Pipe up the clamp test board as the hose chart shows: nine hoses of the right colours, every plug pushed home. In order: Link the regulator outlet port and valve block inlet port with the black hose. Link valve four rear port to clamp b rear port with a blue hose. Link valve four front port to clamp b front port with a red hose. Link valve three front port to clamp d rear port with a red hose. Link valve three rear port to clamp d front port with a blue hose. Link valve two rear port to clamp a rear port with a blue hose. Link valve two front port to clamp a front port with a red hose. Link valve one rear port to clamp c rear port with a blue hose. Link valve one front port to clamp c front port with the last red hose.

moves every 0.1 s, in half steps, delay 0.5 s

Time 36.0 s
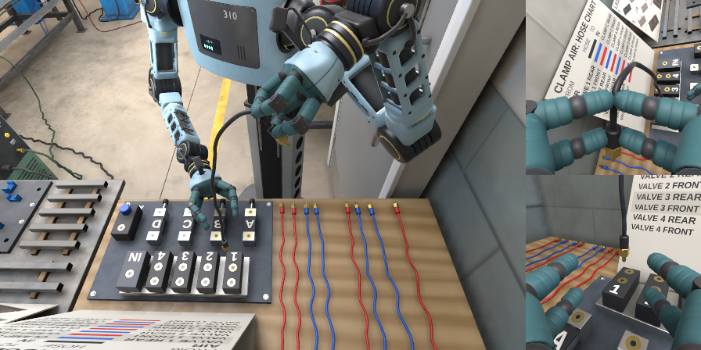C550 R464652348543504410410500457060t519461631i519538631m481538631r481462631e409641467 L493568328427551456481547586000t518508608i519493608m481489608r481512608e565608365

R524476431t500513497i500481496m500481496r500519496
R522484445t500506499i500491499m500491499r500509499
R516492467t500499500i500502500m500502500r500498500
hold
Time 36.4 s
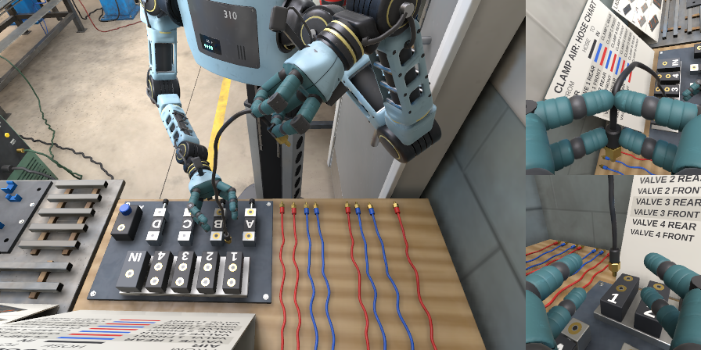C550 R465649344543503410410500457053t519466631i519534631m481534631r481466631e408640464 L493568328427551456481547586000t518508608i519493608m481489608r481512608e565608365

Rr500493501
hold
hold
hold
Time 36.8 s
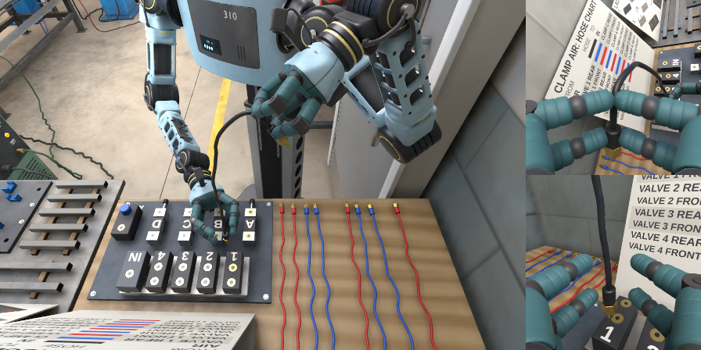C550 R468645332543503410410500457033t519474630i519523630m481523630r481477630e410638451 L493568327427552456481547586000t518508608i519493608m481489608r481512608e565608365

hold
hold
hold
hold
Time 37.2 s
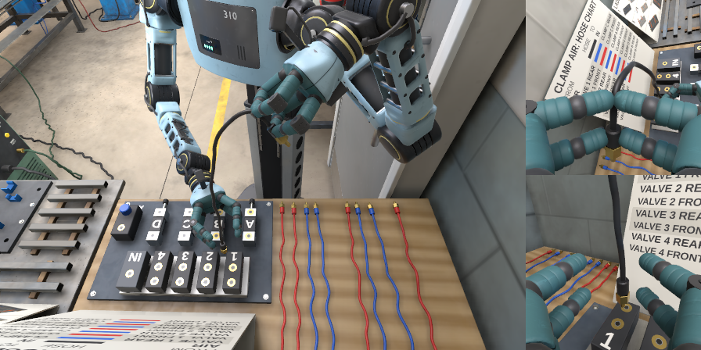C550 R469645331543504410410500457046t519469631i519531631m481530631r481469631e411637449 L493568328427551456481547586000t518508608i519493608m481489608r481512608e565608365

hold
hold
hold
hold
